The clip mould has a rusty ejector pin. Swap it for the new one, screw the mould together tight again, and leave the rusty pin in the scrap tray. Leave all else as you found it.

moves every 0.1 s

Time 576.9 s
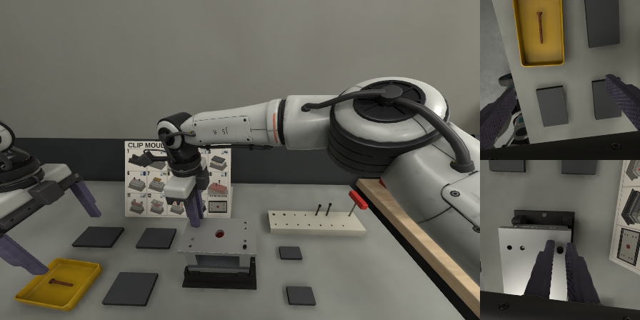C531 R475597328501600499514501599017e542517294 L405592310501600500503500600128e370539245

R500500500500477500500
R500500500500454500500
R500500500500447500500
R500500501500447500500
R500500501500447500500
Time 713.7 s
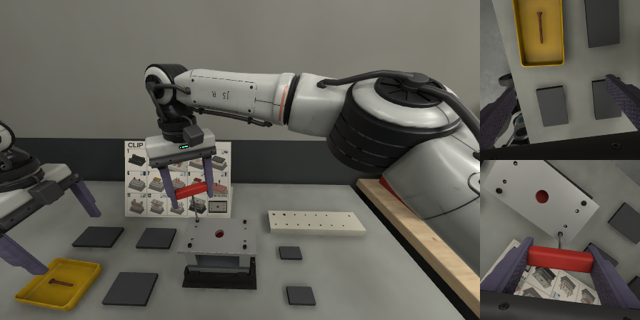C531 R475576326500600501410500456075e543515294 L405592310501600500503500600128e370539245

R500504500500501500500
R500503500500508500500
R500501500500513500500
R500501500500510499500
hold
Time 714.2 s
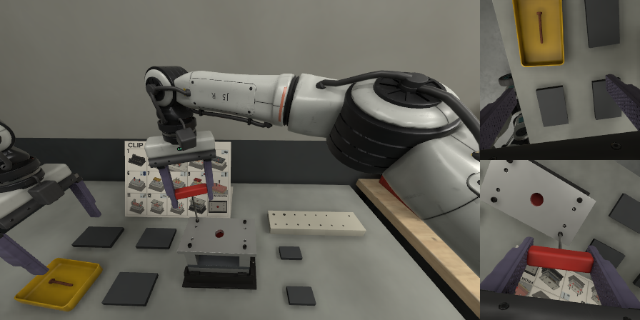C531 R475577326500600501405501469075e543515293 L405592310501600500503500600128e370539245

hold
hold
R501501500500517500500
R501501500500535500500
R501501500500541500500
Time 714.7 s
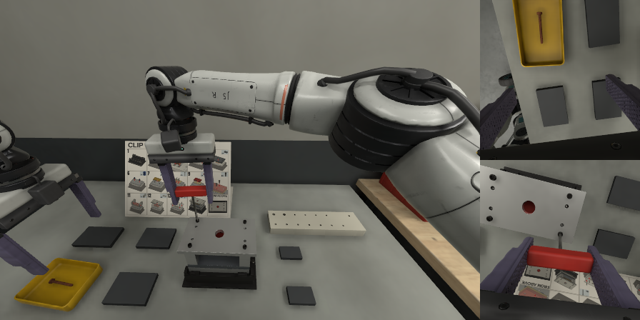C531 R475577327500600501400500503075e543515293 L405592310501600500503500600128e370539245

R501501500500542500500
R501501500500542499500
R501501500500541499500
R501501499500541499500
R501501499500539499500
